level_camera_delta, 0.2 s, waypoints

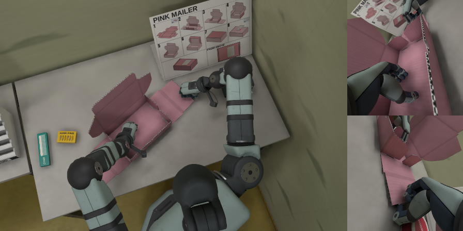R 56 1341 548, -12 99 1, -99 -13 6, 4, tips 12 15 91, 16 26 70, 5 36 63, -9 33 56. L -161 1328 370, 0 100 0, -14 0 -99, 45, tips 12 -11 104, 17 -68 105, 4 -68 105, -10 -69 102. Base. Camera 2143, 0 95 33, 100 0 0

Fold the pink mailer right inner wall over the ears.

R496498498500500500499t501501500i500500500m500500500r500500500 L499513498500501500485t498493500i500500500m501501500r500500500 B500500500
